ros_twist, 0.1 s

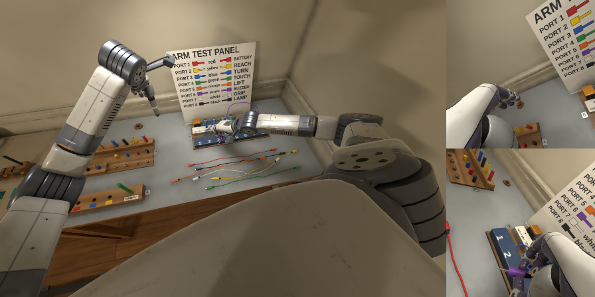R 526 -240 107, 7 9 -99, 90 41 11, 2, tips 18 33 107, 19 56 108, 7 45 63, -10 42 56, -22 41 51. L 625 -13 356, 0 0 -100, -100 0 0, 96, tips 15 12 123, 21 -106 124, 4 -106 125, -13 -107 122, -28 -104 102. Base. Camera 112 -32 741, 48 -25 -84, -46 -89 0

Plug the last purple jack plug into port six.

right_twist: {linear: {x: 0.016, y: -0.167, z: 0.140}, angular: {x: -0.73, y: -0.63, z: 0.73}}
right_gripper: {position: 0.000}
right_thumb: {thumb_x: 0.000, thumb_y: 0.000, thumb_z: 0.000}
right_index: {index_x: 0.000, index_y: 0.000, index_z: 0.000}
right_middle: {middle_x: 0.000, middle_y: 0.000, middle_z: 0.000}
right_ring: {ring_x: 0.000, ring_y: 0.000, ring_z: 0.000}
right_little: {little_x: 0.000, little_y: 0.000, little_z: 0.000}
left_twist: {linear: {x: 0.000, y: 0.000, z: 0.000}, angular: {x: 0.00, y: 0.00, z: 0.00}}
left_gripper: {position: 0.096}
left_thumb: {thumb_x: 0.000, thumb_y: 0.000, thumb_z: 0.000}
left_index: {index_x: 0.000, index_y: 0.000, index_z: 0.000}
left_middle: {middle_x: 0.000, middle_y: 0.000, middle_z: 0.000}
left_ring: {ring_x: 0.000, ring_y: 0.000, ring_z: 0.000}
left_little: {little_x: 0.000, little_y: 0.000, little_z: 0.000}
cmd_vel: {linear: {x: 0.000, y: 0.000}, angular: {z: 0.00}}
